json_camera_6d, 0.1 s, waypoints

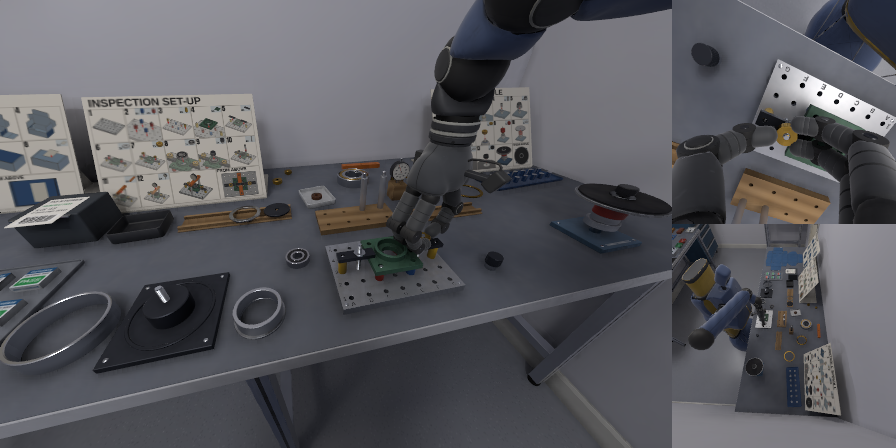R 161 29 414, 0 83 56, -83 31 -46, 14, tips 0 -19 158, 15 17 160, -15 18 160. Base. Head -3 34. Camera 317, 0 -83 -56
{"arm": {"position": [0.161, 0.029, 0.414], "rotation": [0.553, 0.468, -0.690, -0.833, 0.312, -0.456], "gripper": 0.014, "thumb": [0.000, -0.019, 0.158], "index": [0.015, 0.017, 0.160], "middle": [-0.015, 0.018, 0.160]}, "base": [0.000, 0.000, 0.000], "head": [-0.053, 0.594]}

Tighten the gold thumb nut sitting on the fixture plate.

{"arm": {"position": [0.161, 0.030, 0.413], "rotation": [-0.054, 0.563, -0.825, -0.999, -0.029, 0.046], "gripper": 0.001, "thumb": [0.000, -0.014, 0.155], "index": [0.015, 0.011, 0.158], "middle": [-0.015, 0.011, 0.157]}, "base": [0.000, 0.000, 0.000], "head": [-0.053, 0.594]}
